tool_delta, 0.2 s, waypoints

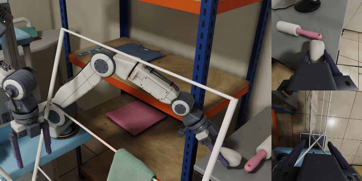R -297 602 678, 0 100 0, -72 0 -69, 80. L 316 683 772, 64 73 -25, -36 0 -93, 46. Camera 717, 1 48 88, 100 -1 0

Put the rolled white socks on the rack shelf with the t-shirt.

L503499483500500500494
